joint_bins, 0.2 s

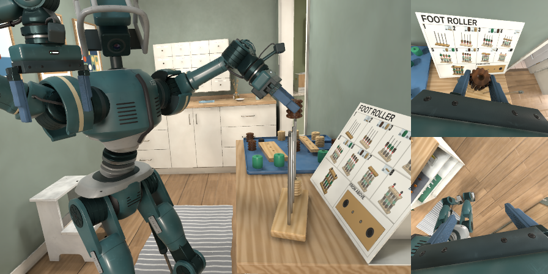R joints 17 119 19 123 -45 102 -142, 259 -326 345, 0 0 -100, 0 -100 0, 110. L joints 118 29 -104 102 -113 82 88, 574 128 292, 71 18 -68, 24 -97 0, 40. Torso joints 406. Base. Camera 807 -593 408, -57 78 -25, 81 58 -7

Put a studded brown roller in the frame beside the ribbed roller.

128 128 128 128 128 128 128 255 125 124 127 126 126 127 131 71 128 128 128 128
